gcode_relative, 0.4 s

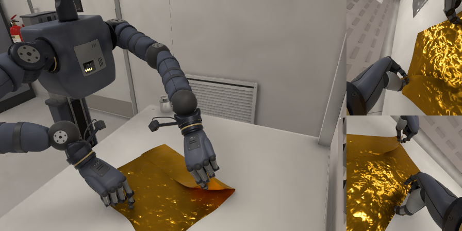R 484 -341 864, 1 0 -100, 100 5 1, 49, tips 16 3 124, 15 90 125, 6 44 75, -10 40 66, -21 39 60. L 685 -214 895, 35 5 -94, -42 90 -10, 0, tips 16 -40 124, 16 -54 125, 7 -45 63, -10 -43 56, -22 -42 51. Camera 884 -657 1381, -46 74 -49, 87 49 -8

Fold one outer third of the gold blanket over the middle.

T1 G91 G1 X0.7 Y0.2 Z-0.5 A0.0 B0.0 C0.0 S48.2
T1 M100 (thumb) 0.7 1.1 1.0
T2 G91 G1 X-1.8 Y-3.1 Z1.7 A-2.3 B-0.5 C0.0 S10.0
T2 M100 (thumb) -5.0 40.4 14.8
T2 M100 (index) -8.0 -38.8 15.9
T2 M100 (middle) 0.1 1.0 10.6
T2 M100 (ring) 0.2 2.8 6.8
T2 M100 (little) 0.5 2.7 5.7
